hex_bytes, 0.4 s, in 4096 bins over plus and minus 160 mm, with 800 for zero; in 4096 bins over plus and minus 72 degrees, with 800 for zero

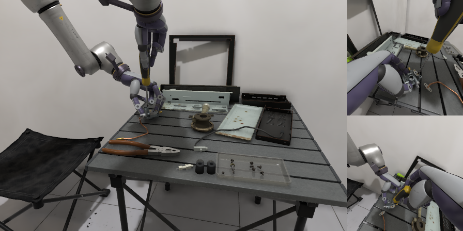R -76 129 658, -13 98 17, 23 -13 96, 14, tips 12 35 136, 24 68 138, 6 63 138, -11 28 71. L -82 296 710, 19 78 -60, -95 0 -31, 31, tips 17 -29 136, 24 -73 137, 6 -79 137, -11 -28 70. Camera 320, 0 40 91, 100 1 0

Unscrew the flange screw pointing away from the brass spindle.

80D7FE7F97837F0B48FF580C80A7FF800800800800800800800800800800800800800800800DAF8008008008007F37F98007F2802800800800
